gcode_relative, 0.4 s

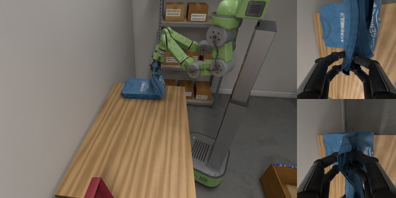R 593 -50 271, 31 14 -94, -86 -37 -34, 2, tips 19 -9 145, 18 9 144, -18 9 144, -18 -9 144. L 525 110 270, 31 14 -94, -86 -37 -34, 2, tips 17 10 145, 18 -8 144, -18 -8 144, -18 9 144. Base. Camera -44 1169 868, 41 -70 -59, -86 -50 0

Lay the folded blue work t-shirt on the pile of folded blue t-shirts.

T1 G91 G1 X33.5 Y14.9 Z-31.0 A-0.7 B2.1 C-0.1 S0.0
T2 G91 G1 X33.6 Y14.6 Z-30.3 A-0.8 B1.8 C0.0 S0.2
